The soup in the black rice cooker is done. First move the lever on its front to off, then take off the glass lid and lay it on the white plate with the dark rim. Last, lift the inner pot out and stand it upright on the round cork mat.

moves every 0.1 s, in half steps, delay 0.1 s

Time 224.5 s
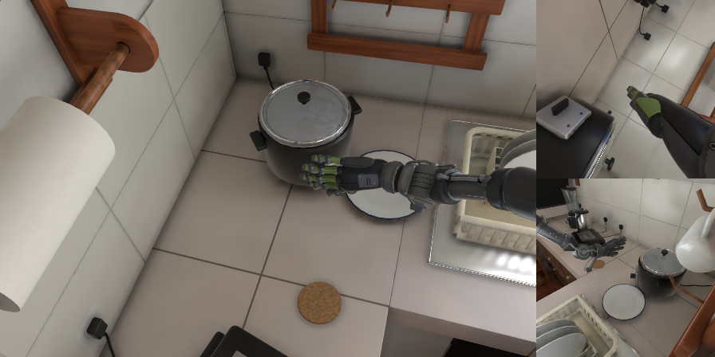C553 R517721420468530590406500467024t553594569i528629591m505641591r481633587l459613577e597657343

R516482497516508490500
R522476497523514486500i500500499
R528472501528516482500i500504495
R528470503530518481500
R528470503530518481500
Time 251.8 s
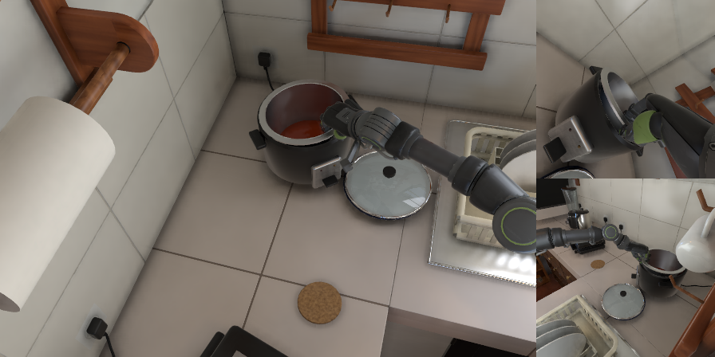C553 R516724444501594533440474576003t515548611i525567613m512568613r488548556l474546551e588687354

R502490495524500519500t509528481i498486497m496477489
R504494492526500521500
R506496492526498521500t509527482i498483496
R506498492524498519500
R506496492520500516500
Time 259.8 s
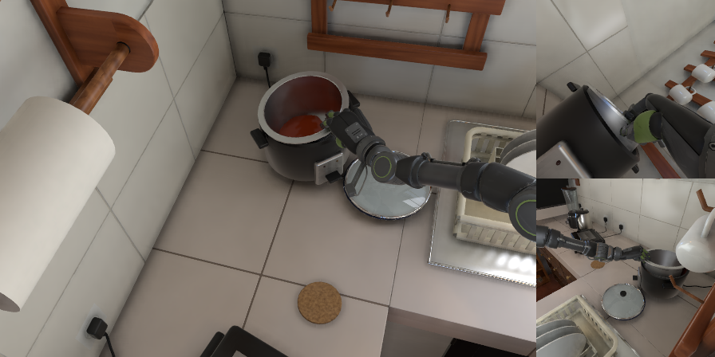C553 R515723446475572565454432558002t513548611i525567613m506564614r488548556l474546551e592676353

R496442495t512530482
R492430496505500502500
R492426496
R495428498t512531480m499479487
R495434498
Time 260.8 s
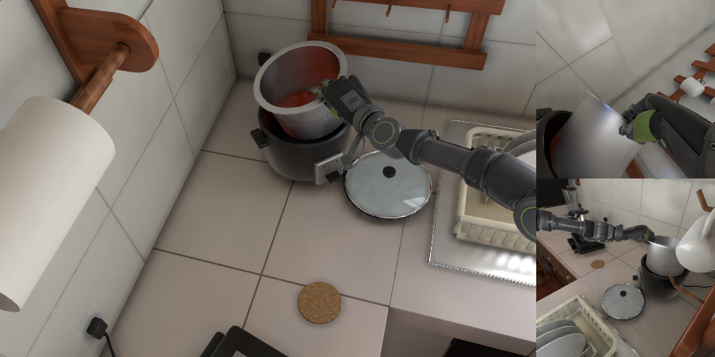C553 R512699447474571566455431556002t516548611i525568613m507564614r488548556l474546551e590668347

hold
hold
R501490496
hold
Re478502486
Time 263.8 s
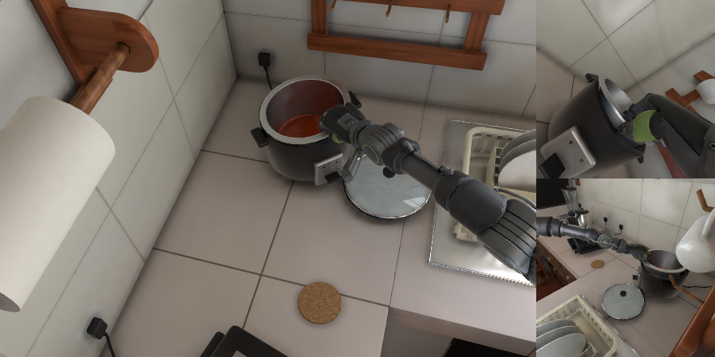C553 R515725444495591540442465573000t519549611i524566613m506565613r488548556l474546551e578681345

R512500485485500488500
hold
R507502489503502503500t503527483m499478488
R507502489515502512500
R508502487523500517500
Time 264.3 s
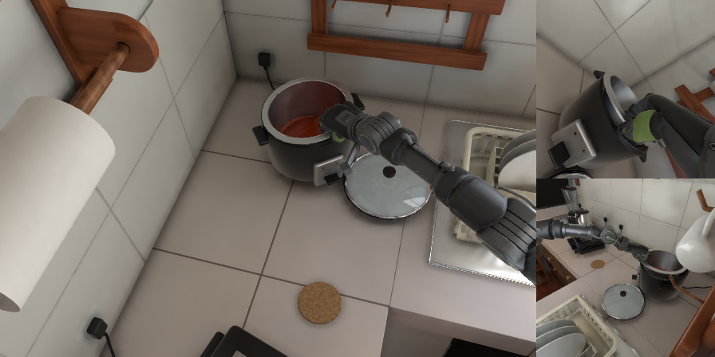C553 R516725443497593537441469574000t519549611i524566613m506565613r488548556l474546551e578679344

R508500487526500519500t503526484
hold
R505498490494500496500
R502496493480500484500
R502496495474500479500
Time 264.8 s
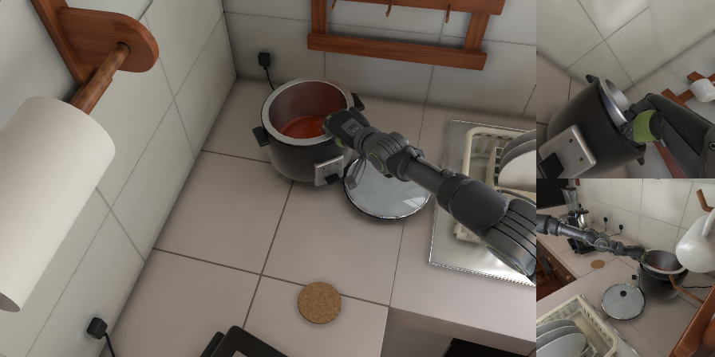C553 R516725443490588547444456570000t517551610i524567613m506565613r488548556l474546551e578675341

R504496492476500481500t504524486
R505498490485500486500
R505500490494500496500t504525484
R507500489506500506500
R507500489518500515500
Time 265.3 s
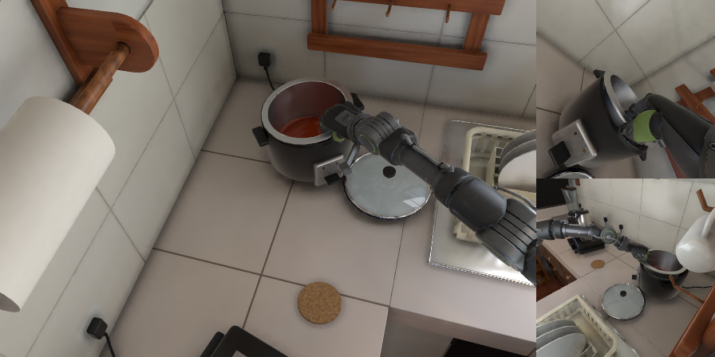C553 R516725443500594534440473575001t517549611i524567613m506565613r488548556l474546551e579683347

R508500487524500519500
R508500487526500519500t503524485
R505498490511500507500
R503496490488500489500
R502494495474500481500
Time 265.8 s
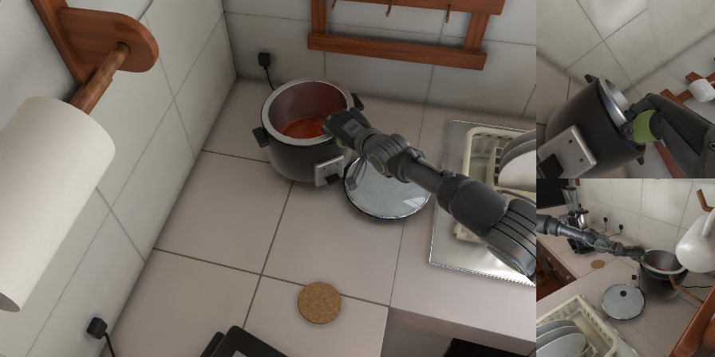C553 R516725443488586549445453569000t516551610i524567613m506565613r488548556l474546551e577675341

R502496495474500479500
R506496492479500482500
hold
R507498489494500496500
hold
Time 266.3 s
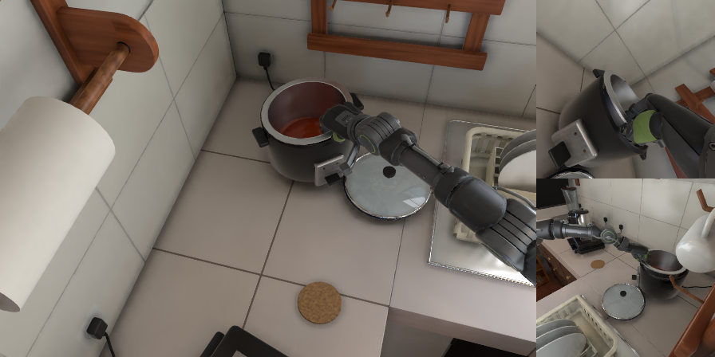C553 R516725443501594533440474575000t516550610i524566613m506566613r488548556l474546551e579684347

R507498489
hold
hold
hold
hold
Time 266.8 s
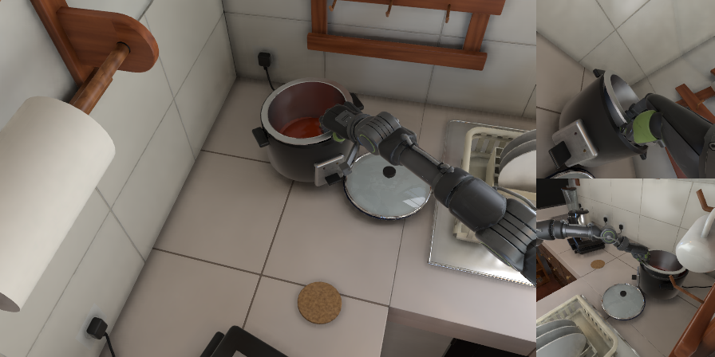C553 R516725443501594533440474575000t516550610i524566613m506566613r488548556l474546551e579684347

hold
Re501528508
Re500530506
R506498492500500500500e492524503
R504496494506500506500e480504486
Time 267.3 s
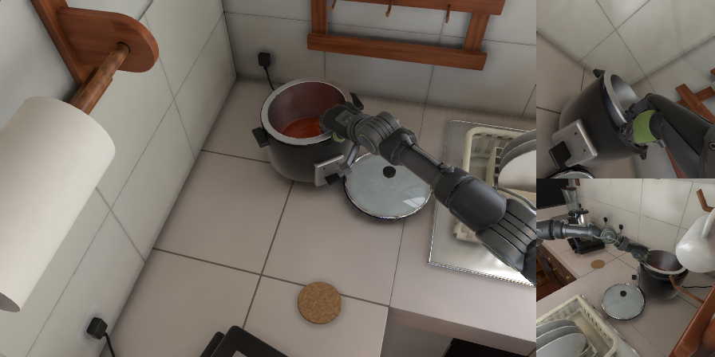C553 R516725443501594533440474575000t516550610i524566613m506566613r488548556l474546551e579684347

R502496495515500512500
R502494499523500517500
R501492502529500522500
R498478505529500524500
R494458508527500522500
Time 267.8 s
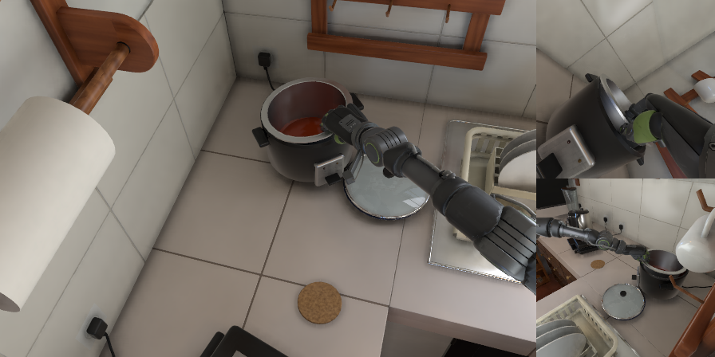C553 R515724445487586550445452569000t515549610i524566613m506564613r488548556l474546551e577678341

R491424505522500516500t506526484e515470507
R494396502516500509500e508468497
R497378497t508528483e498476488
R499380492503498503500e492486482
R494386477503498503500e492476477
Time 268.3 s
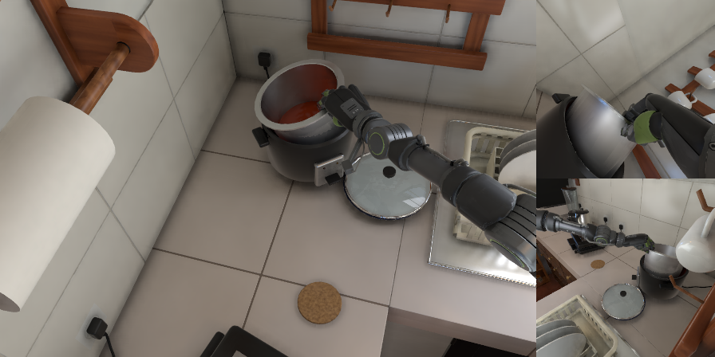C553 R513703447479577560450439562000t511548610i525565613m506565614r488548556l474546551e578671339

R489398455503496503500t512528483m499477486e497458467
R487420426503494503500e506436449
R485444401505490502500
R482466388505488502500
R481482384505488502500
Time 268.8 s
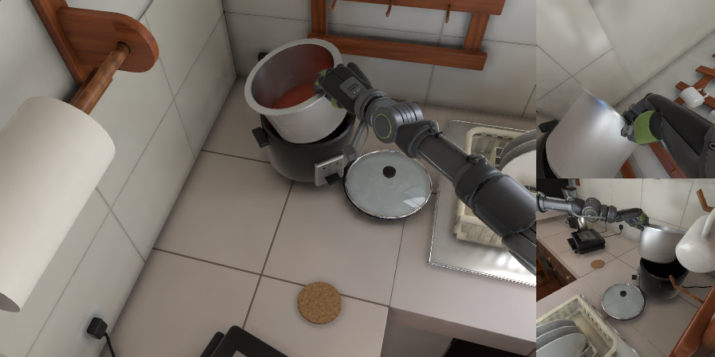C553 R510684434475577559448438559000t512548610i525565613m506565614r488548556l474546551e580658329

R482494386506488504500t513529482
R479502384506488504500
R479508384506488504500
R480518386505490502500
R482534392503492503500
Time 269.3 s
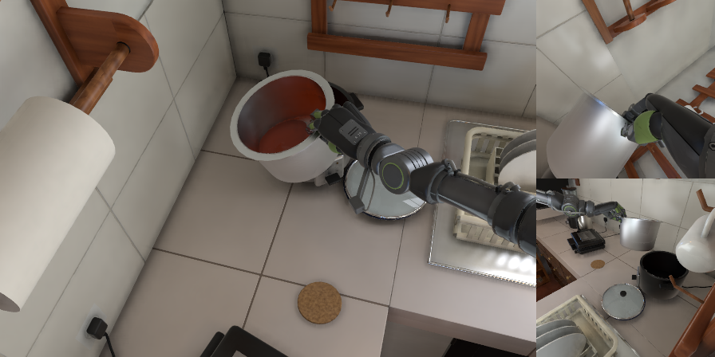C553 R504684402467574559444435551001t512548611i525565613m506565614r488548556l474546551e588644309

R482548398t514530482e503494461
R484558404501496502500e496500465
R484562406503496501500e492504471
R484564406503496501500e497502491
R486564405503496501500e499500511
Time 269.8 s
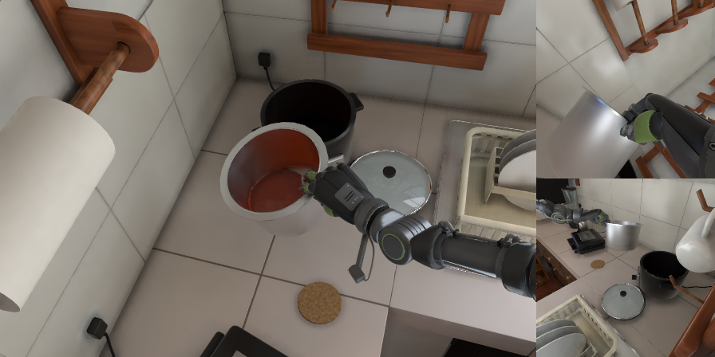C553 R500696380464574557442434548001t513548611i525565613m506565614r488548556l474546551e588644301

R490562408e496502514
R498562410e492506513
R517562416501498502500t514530481e492504507
R535562422e496502512
R549556434
